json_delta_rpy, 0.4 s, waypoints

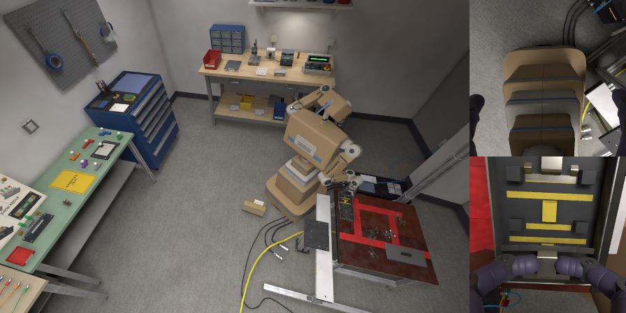R 63 -415 30, -1 -1 -100, -62 78 0, 13, tips 0 -16 130, 0 14 130. L 283 -26 337, 0 0 -100, 0 -100 0, 126, tips 0 75 146, 0 -74 147. Base. Camera -1148 -536 1673, 36 51 -78, 79 -61 -4

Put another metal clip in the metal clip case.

{"right": {"position": {"x": 1.5, "y": 0.6, "z": -23.9}, "rotation": {"roll": 0.0, "pitch": -0.2, "yaw": 0.0}, "grip": 0.00, "thumb": {"thumb_x": 0.0, "thumb_y": 3.7, "thumb_z": -1.7}, "index": {"index_x": 0.0, "index_y": -4.0, "index_z": -2.0}}, "left": {"position": {"x": 0.3, "y": -0.2, "z": 0.0}, "rotation": {"roll": -0.1, "pitch": -0.1, "yaw": 0.0}}, "base": {"forward": 0.0, "left": -0.1, "turn_left": 0.0}}
